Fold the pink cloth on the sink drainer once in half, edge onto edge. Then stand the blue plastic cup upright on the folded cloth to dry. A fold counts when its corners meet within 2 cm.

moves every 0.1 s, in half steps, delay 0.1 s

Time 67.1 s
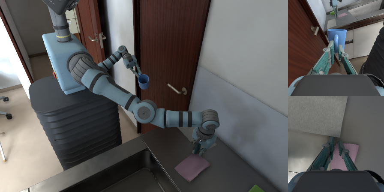C539 R565680373504599511564506424014e503625378 L492660503551534421414526456010e415663519

R494452508495500497500
R494462508497502498500
R498478506
R499494502500500500500
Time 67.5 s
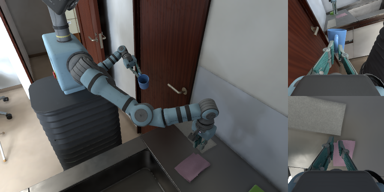C539 R564670375508599507564500423014e501625374 L492660503551534421414526455010e415663519

hold
hold
R502518497502504501510
R505536493503508502500
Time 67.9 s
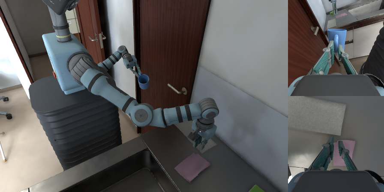C539 R564671374508599507563501423014e501625374 L492660503551534421414526455010e415663519

R506544492505510503500
R507540493504510501500
R505526496
hold
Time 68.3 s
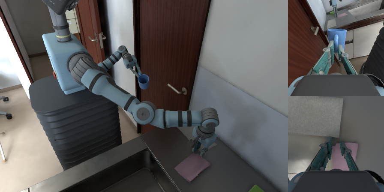C539 R565680373506599511558505419024e502625377 L492660503551534421414526455010e415663519

hold
R498498499500500500500
hold
hold
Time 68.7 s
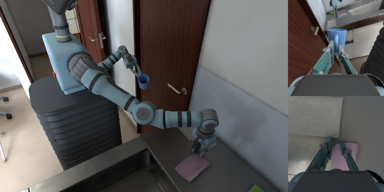C539 R565680373506599510558505419024e502625377 L492660503551534421414526455010e415663519

hold
R500504500
R500508500497500501500
R500510500
R500508500
